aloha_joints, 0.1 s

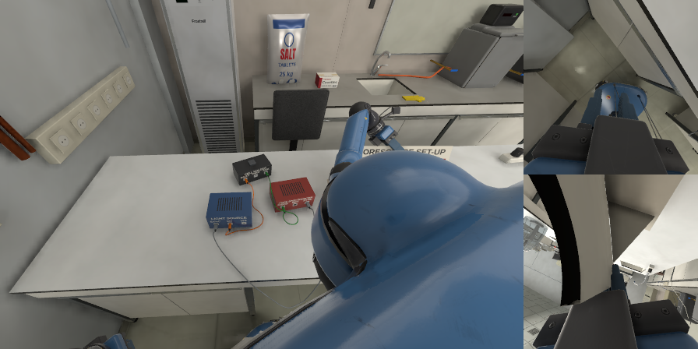R joints 64 57 50 -57 -100 -141, 190 -870 310, -75 -35 -56, 64 -58 -50, 7. L joints -3 -15 139 0 -111 3, 353 201 115, 22 -1 -98, 0 -100 1, 31. Torso joints 782. Base. Head -42 46. Camera 91 -54 809, 52 -47 -72, -67 -74 0
[-0.055, -0.267, 2.433, -0.001, -1.945, 0.053, 0.33, 1.122, 0.996, 0.865, -1.003, -1.739, -2.456, 0.07, 0.782, 0.000, 0.000, 0.000, -0.732, 0.801]

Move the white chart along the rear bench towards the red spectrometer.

[-0.051, -0.266, 2.431, 0.000, -1.944, 0.051, 0.33, 1.123, 0.996, 0.851, -1.005, -1.732, -2.448, 0.00, 0.782, 0.000, 0.000, 0.000, -0.731, 0.801]
